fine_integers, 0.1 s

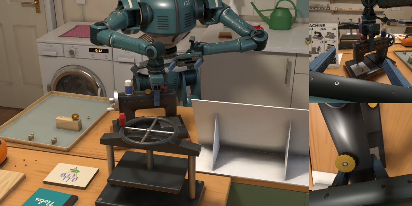R 556 -250 163, 0 -1 -100, -98 19 0, 44. L 411 -76 230, 76 -64 -6, -64 -74 -22, 110. Base. Camera 2088 -742 888, -87 27 -42, 31 95 -3
55636,-25004,16315,19880,-24159,134,4406,41132,-7583,23037,18597,-9195,18974,10965,0,0,0

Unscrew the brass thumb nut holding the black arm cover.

56649,-23923,16735,19558,-24565,-44,3398,41357,-7391,22943,18611,-9136,18923,10965,14,9,1
